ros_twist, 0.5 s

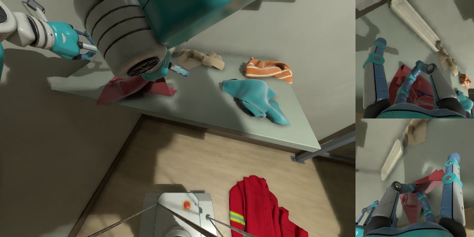R 474 56 882, 81 1 -59, -57 25 -78, 0, tips 0 -4 119, 83 0 119, 0 7 121, -81 0 120. L 572 270 884, 77 -30 -56, 52 -20 83, 0, tips 0 12 126, 75 0 122, 0 8 114, -75 0 122. Base. Head 0 52. Camera 152 0 1054, 61 0 -79, 0 -100 0

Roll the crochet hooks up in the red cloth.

right_twist: {linear: {x: 0.000, y: 0.000, z: 0.000}, angular: {x: 0.00, y: 0.00, z: 0.00}}
right_gripper: {position: 0.000}
right_thumb: {thumb_x: 0.000, thumb_y: 0.000, thumb_z: 0.000}
right_index: {index_x: 0.000, index_y: 0.000, index_z: 0.000}
right_middle: {middle_x: 0.000, middle_y: 0.000, middle_z: 0.000}
right_ring: {ring_x: 0.000, ring_y: 0.000, ring_z: 0.000}
left_twist: {linear: {x: -0.046, y: 0.004, z: -0.005}, angular: {x: -0.02, y: -0.05, z: 0.02}}
left_gripper: {position: 0.000}
left_thumb: {thumb_x: 0.000, thumb_y: 0.056, thumb_z: 0.043}
left_index: {index_x: 0.030, index_y: 0.000, index_z: -0.016}
left_middle: {middle_x: 0.000, middle_y: -0.061, middle_z: 0.052}
left_ring: {ring_x: -0.032, ring_y: 0.000, ring_z: -0.018}
cmd_vel: {linear: {x: 0.000, y: 0.000}, angular: {z: 0.000}}
head: {pan: 0.00, tilt: 0.00}
